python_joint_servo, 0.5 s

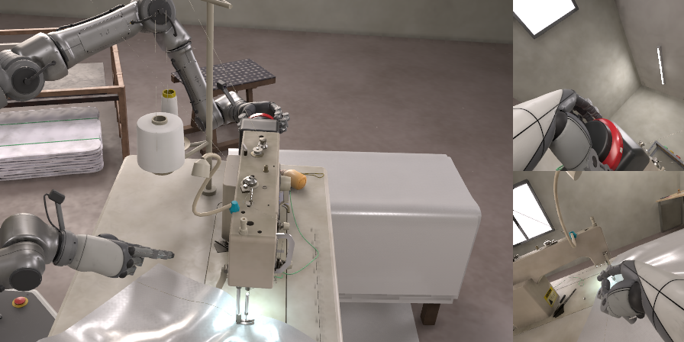R joints 70 26 -64 83 -105 30 -115, 599 222 122, -28 77 -57, 94 34 0, 0, tips 27 85 102, 31 119 131, 5 43 71, -10 41 63. L joints 7 107 -75 93 85 83 95, 428 705 177, 69 -72 7, -68 -68 -28, 79, tips 11 -2 134, 25 -95 136, 6 -100 135, -12 -97 131. Torso joints 581. Camera 1454 -293 936, -61 59 -53, 67 74 5
right.servo_j([1.223, 0.458, -1.121, 1.442, -1.831, 0.519, -2.003])
right.gripper.move(0.000)
right.move_thumb(0.027, 0.085, 0.102)
right.move_index(0.031, 0.119, 0.131)
right.move_middle(0.005, 0.043, 0.071)
right.move_ring(-0.010, 0.041, 0.063)
left.servo_j([0.125, 1.866, -1.316, 1.623, 1.478, 1.456, 1.666])
left.gripper.move(0.079)
left.move_thumb(0.011, -0.002, 0.134)
left.move_index(0.025, -0.095, 0.136)
left.move_middle(0.006, -0.100, 0.135)
left.move_ring(-0.012, -0.097, 0.131)
torso.move(0.581)

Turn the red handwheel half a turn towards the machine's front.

right.servo_j([1.223, 0.459, -1.120, 1.444, -1.833, 0.519, -2.001])
right.move_middle(0.006, 0.043, 0.069)
left.servo_j([0.116, 1.951, -1.322, 1.708, 1.486, 1.309, 1.883])
left.gripper.move(0.064)
left.move_thumb(0.012, -0.039, 0.130)
left.move_index(0.023, -0.076, 0.135)
left.move_middle(0.007, -0.088, 0.134)
left.move_ring(-0.011, -0.091, 0.131)
